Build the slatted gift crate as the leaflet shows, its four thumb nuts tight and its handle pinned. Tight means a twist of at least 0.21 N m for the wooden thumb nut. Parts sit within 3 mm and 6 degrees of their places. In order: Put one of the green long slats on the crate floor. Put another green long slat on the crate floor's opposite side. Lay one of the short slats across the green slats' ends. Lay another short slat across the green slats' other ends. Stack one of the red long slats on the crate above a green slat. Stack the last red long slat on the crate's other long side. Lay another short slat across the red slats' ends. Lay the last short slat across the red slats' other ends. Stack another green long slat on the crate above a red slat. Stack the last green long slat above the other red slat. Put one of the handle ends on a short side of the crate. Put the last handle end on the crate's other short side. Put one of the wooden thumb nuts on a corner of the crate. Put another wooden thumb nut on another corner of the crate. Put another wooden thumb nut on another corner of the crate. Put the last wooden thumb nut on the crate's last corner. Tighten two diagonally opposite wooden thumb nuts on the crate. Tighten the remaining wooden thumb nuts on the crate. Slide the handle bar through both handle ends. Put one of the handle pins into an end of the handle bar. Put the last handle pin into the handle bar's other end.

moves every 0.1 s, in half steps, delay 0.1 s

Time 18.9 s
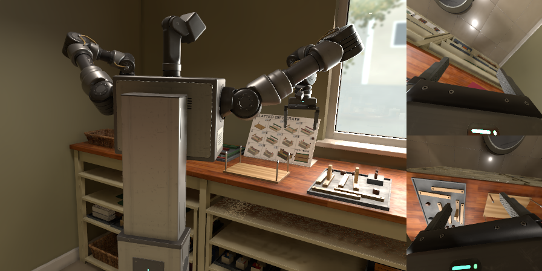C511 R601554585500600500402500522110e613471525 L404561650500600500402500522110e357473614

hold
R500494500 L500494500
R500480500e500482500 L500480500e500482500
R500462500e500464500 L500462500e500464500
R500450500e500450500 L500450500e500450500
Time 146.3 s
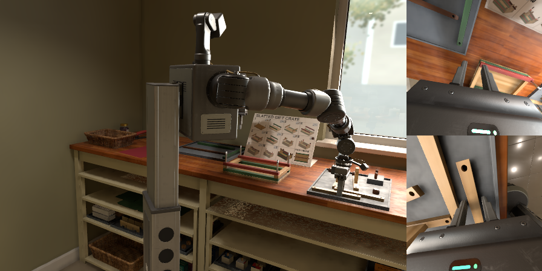C511 R650625580500600500447500415032e613525541 L549578714500600500590500456033e493494730

hold
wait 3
R499476498
R499450498
R500414500
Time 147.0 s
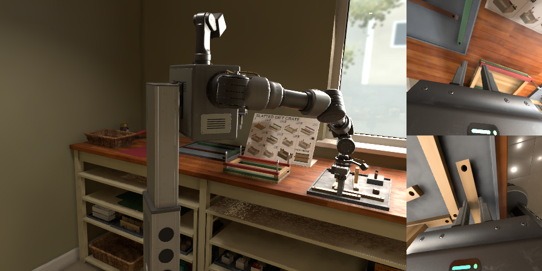C511 R650624580500600500447500415021e613524540 L549578714500600500590500456033e493494730

R498394501e507418481
R501382502
R499386498
R499412498
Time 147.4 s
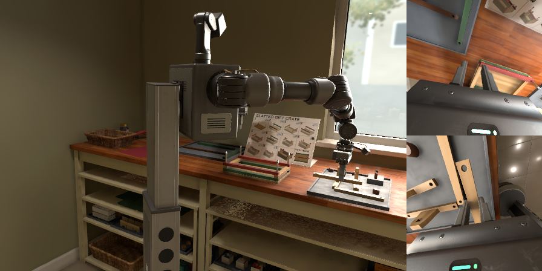C511 R650605580500600500447501415021e615510536 L549577714500600500590500456033e493493730

R501438497
R501470497
hold
R500498500
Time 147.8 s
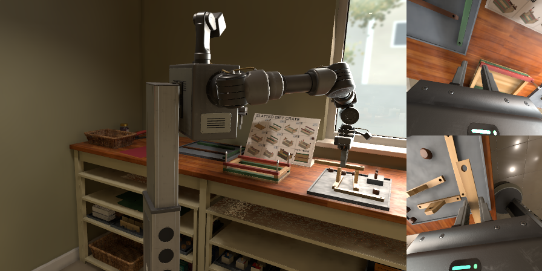C511 R650592580500600500447500415021e614501534 L549578714500600500590500456033e493493730

hold
hold
B500500503
B500500511
B500500524
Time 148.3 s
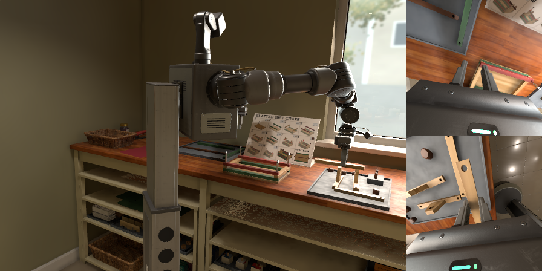C511 R650592580500600500447500415021e614501534 L549578714500600500590500456033e492493730

R498500504 L497500502 B500500538
B500500550
R497498506 B500500560
R497498504500498500500 L496500502 B500500569
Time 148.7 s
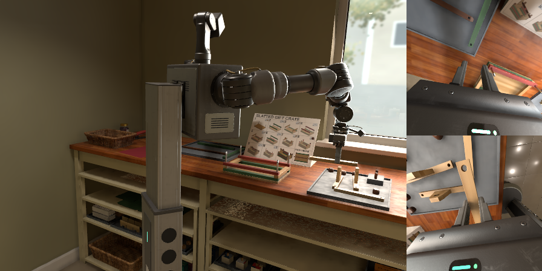C511 R648592596500600500456500410021e617501547 L534577719500600500594500465033e477493730

L496500500 B500500574
B500500578
B500500580
R498498500 B500500579
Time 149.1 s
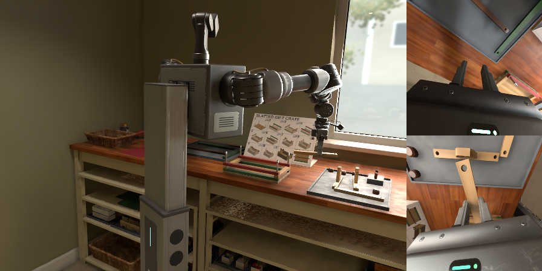C511 R639592631500600500476500403021e619501576 L501578727500600500599500486033e443493725

B500500578
B500500571
B500500565
L502498498 B500500554
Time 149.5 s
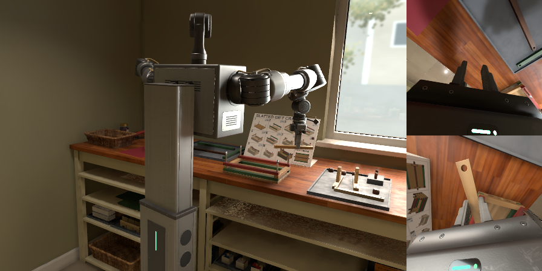C511 R621592664500600500498500400021e614501606 L466578727500600500600500508033e410493712

R504500496 B500500543
L504498498 B500500531
B500500519
R504500498 L506498499
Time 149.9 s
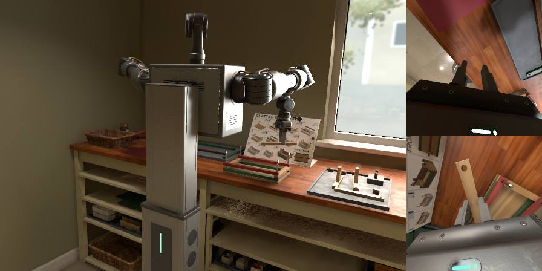C511 R608592681500600500512500401021e609501623 L445578723500600500598500521033e392493700

R504500497
R504500497500502500500 L504500501
hold
hold
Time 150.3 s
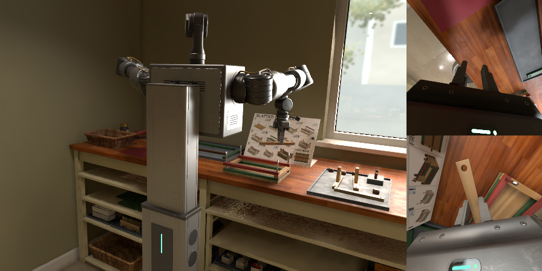C511 R607592682500600500513500401021e608501624 L444577722500600500597500523033e390493699

L498500500
hold
hold
hold
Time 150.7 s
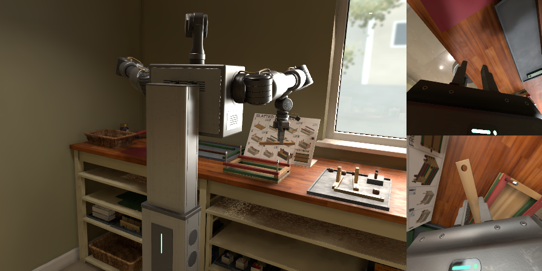C511 R607592682500600500512500401021e608501624 L444578723500600500597500523033e391493700

R498500482500490500500
R497498461500476500500
R497498431500458500500
R494500404500442500500
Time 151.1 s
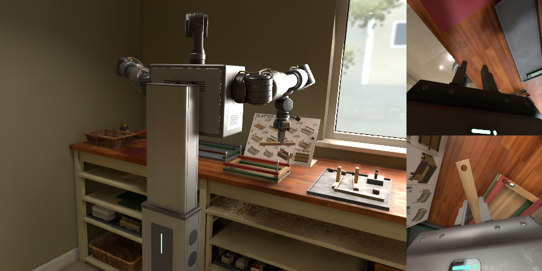C511 R607592680500600500516500401021e611500622 L444578723500600500597500522033e391493700

R492502388500432502500
R488502384500428502500
R490502388500430502500
R491504394498434500500e541480433
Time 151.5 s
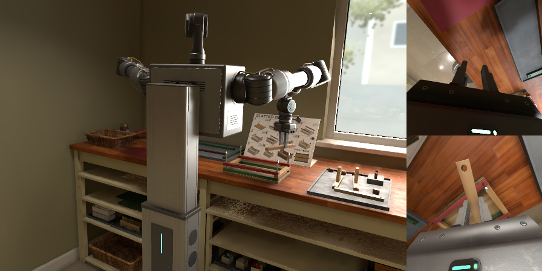C511 R606592659500600501558500418021e623496607 L444578722500600500597500522033e391493700

R492506416498448500500e529486449
R493510443498464500500e518494468
R498514471500482502500e510506483
R499516490
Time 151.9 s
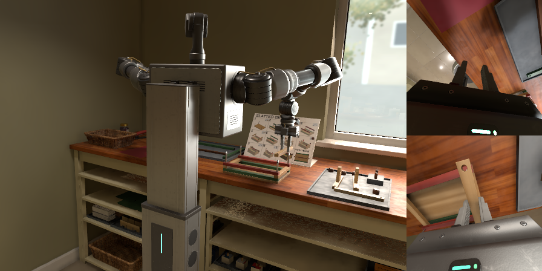C511 R604593644500600500582500442021e630493596 L444578722500600500597500523033e391493700

R500514500
R500510500
hold
hold
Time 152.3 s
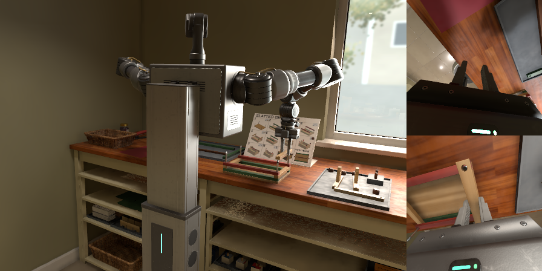C511 R604596642499600500585501447021e631495596 L444578723500600500597500523033e391493700

hold
R500500500
hold
hold
R498510500
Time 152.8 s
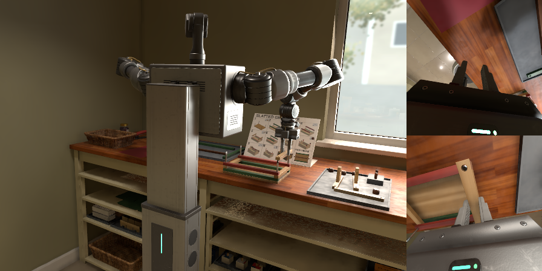C511 R604596641499600500584501446021e631495596 L444578722500600500597500522033e391493700

R496520501
R496518499
hold
hold
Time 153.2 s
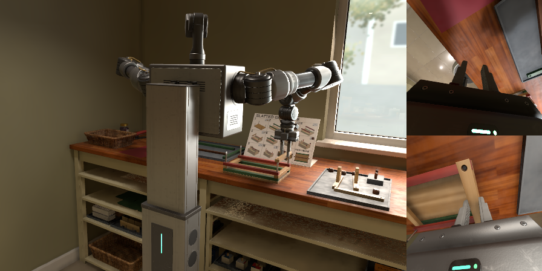C511 R603599642499600500584501446021e630497597 L444578722500600500597500522033e391493700

hold
R498544500
R496582501
R498586498
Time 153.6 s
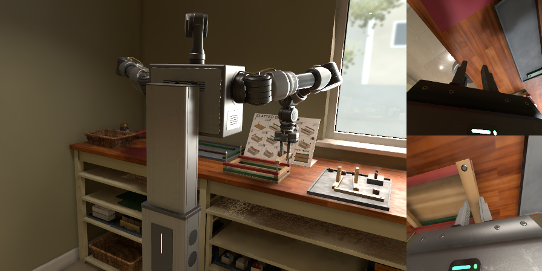C511 R603604641500600500585500447021e630499597 L444578722500600500597500522033e391493700

R500552498500500500500
R500522498
hold
hold
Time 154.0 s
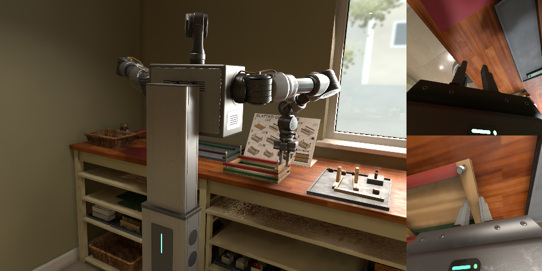C511 R603612642500600500585500447021e630507599 L444578722500600500597500522033e391493700

hold
R499506496498500500515
R499502496498500500512
hold
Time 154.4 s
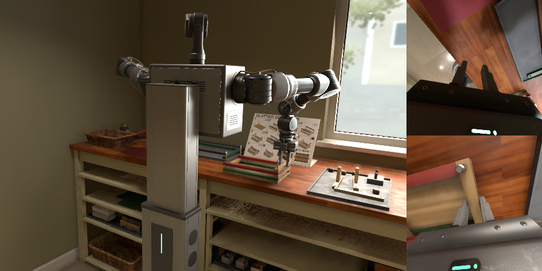C511 R603612641500600500585500447026e630507600 L444578722500600500597500523033e391493700

R500496500
hold
hold
hold
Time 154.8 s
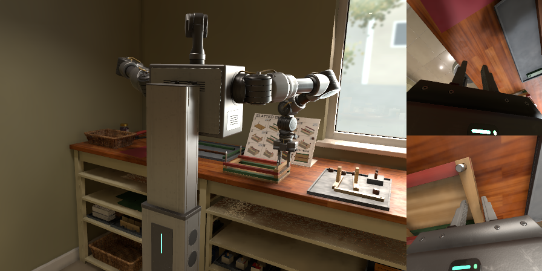C511 R603612641500600500585500447033e630507600 L444578722500600500597500523033e391493700

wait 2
E493500
E472500
E440500
E405500
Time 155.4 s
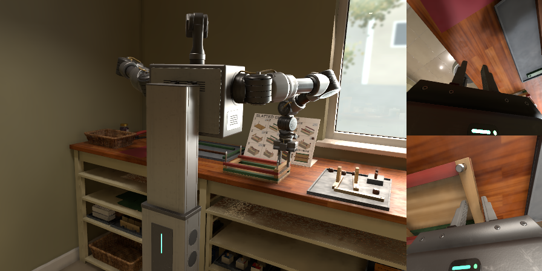C511 R603612641500600500585500447033e630507600 L444578722500600500597500522033e391493700

E377500
E358500
E353500
E362500
